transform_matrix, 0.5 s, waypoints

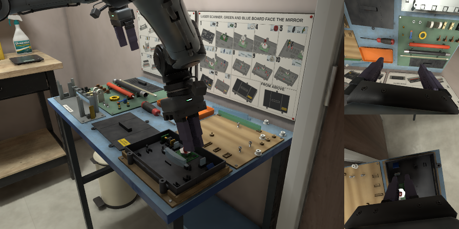R 215 -290 65, 0 -34 -94, -100 0 0, 19. L 323 170 235, 19 -2 -98, 12 99 0, 94. Base. Camera -147 -679 385, 56 72 -41, 78 -62 -3
right matrix: -0.002 -1.000 -0.001 0.215 -0.939 0.002 -0.344 -0.290 0.344 0.000 -0.939 0.065; gripper: 0.019
left matrix: -0.974 0.121 0.189 0.323 0.119 0.993 -0.022 0.170 -0.190 0.001 -0.982 0.235; gripper: 0.094
base: 0.000 0.000 0.000

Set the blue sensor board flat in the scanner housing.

right matrix: -0.002 -1.000 -0.005 0.228 -0.855 0.004 -0.518 -0.315 0.518 0.003 -0.855 0.067
left matrix: -0.975 0.121 0.189 0.323 0.119 0.993 -0.022 0.170 -0.190 0.001 -0.982 0.235
